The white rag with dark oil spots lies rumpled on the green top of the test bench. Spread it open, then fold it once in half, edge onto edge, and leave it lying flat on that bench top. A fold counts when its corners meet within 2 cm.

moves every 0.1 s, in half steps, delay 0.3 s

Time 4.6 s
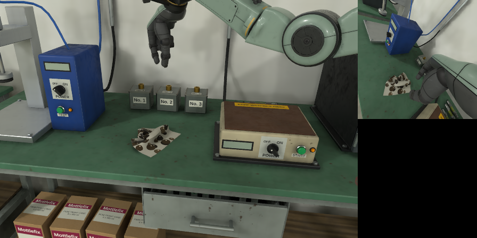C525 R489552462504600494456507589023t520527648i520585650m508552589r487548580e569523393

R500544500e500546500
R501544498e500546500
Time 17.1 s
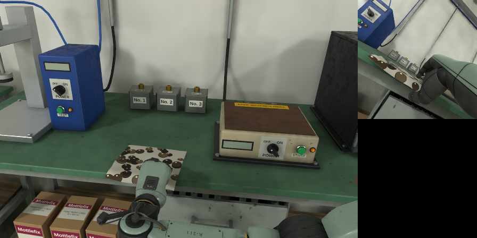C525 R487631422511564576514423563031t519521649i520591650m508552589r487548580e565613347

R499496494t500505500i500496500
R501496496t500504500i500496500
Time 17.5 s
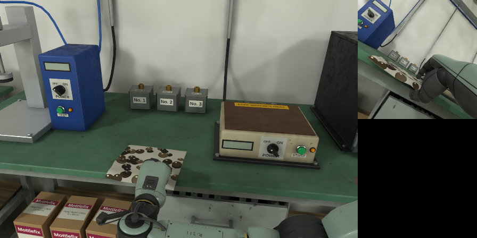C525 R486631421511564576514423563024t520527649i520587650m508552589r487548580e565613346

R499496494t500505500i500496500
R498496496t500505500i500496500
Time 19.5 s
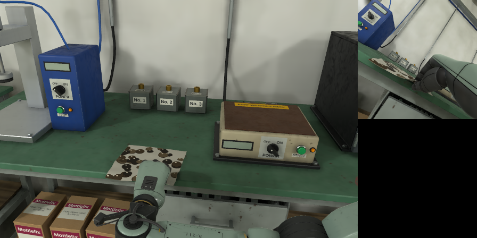C525 R486629419511564576514423563000t519548651i522567652m508552589r487548580e565613345

Rm500500496r500500496
Rm500500496r500500497
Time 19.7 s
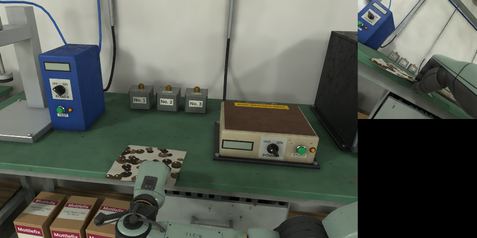C525 R486629419511564576514423563000t520548650i522566651m508553588r487549579e565613345

Rm500500496r500500497
Rm500500496r500500497
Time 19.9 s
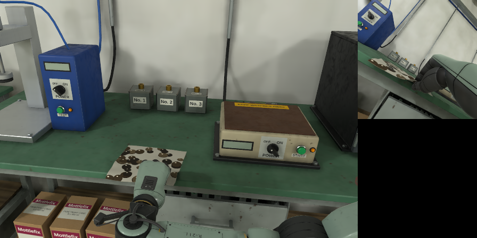C525 R486629419511564576514423563000t519548650i522566651m508552586r487549576e565613345

Rm500500496r500501497
Rm500500497r500501497
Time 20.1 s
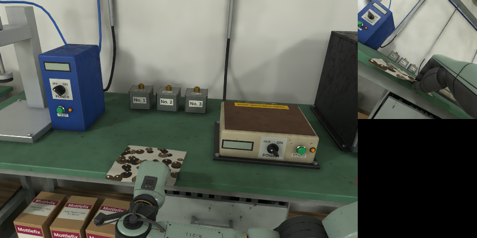C525 R486629419511564576514423563000t519548650i522565651m508553583r487549574e565613345

Rm500501497r500501497
hold
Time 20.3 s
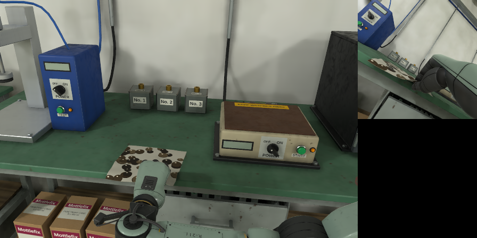C525 R486629419511564576514423563000t519548650i522565651m508553580r487549572e565613345

Rm500501498r499501498
Rr499502499
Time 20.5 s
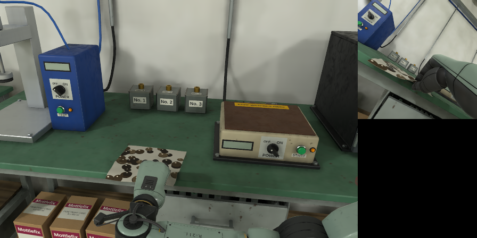C525 R486629419511564576514423563000t519548650i522565651m508553578r487550570e565613345

hold
hold
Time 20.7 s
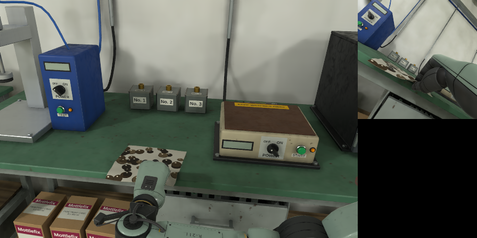C525 R486629419511564576514423563000t519548650i522565651m508554577r487550568e565613345

hold
hold
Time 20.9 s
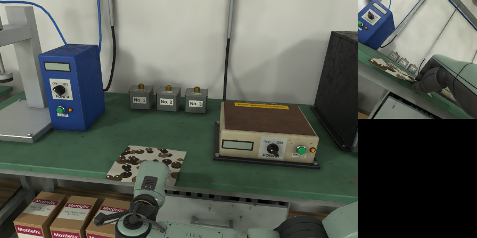C525 R486629419511564576514423563000t519548650i522565651m508554576r486551568e565613345

hold
hold
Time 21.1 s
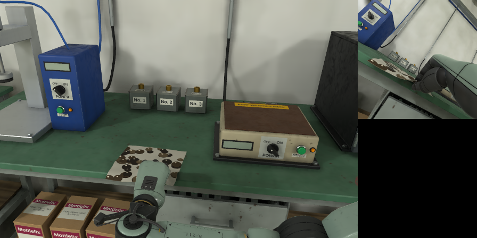C525 R486629419511564576514423563000t519548650i522565651m508554576r486552568e565613345

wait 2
R502486504485498504500
R503472507471496509500
R505462511468496511500
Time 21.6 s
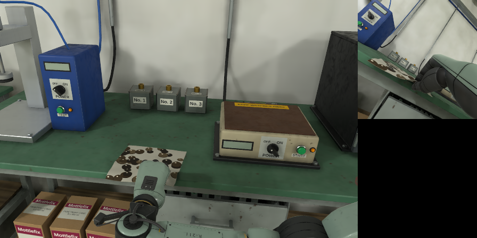C525 R486629419511564576514423563000t519548650i522565651m508554576r486552568e565613345

R505460513466498510500
R505462521464498509500
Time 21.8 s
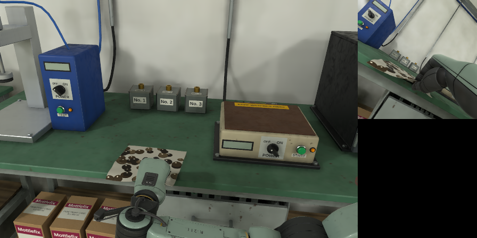C525 R486627419509570571515429568000t519548650i522565651m508554576r486552568e565614346

R505464528464500506500
R507464532464500506500
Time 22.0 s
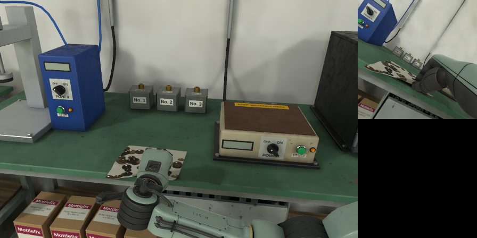C525 R486624420505579562517439577000t519549650i522565651m508554576r486552568e566614347

R506464533463500508500
R507470535463500508500
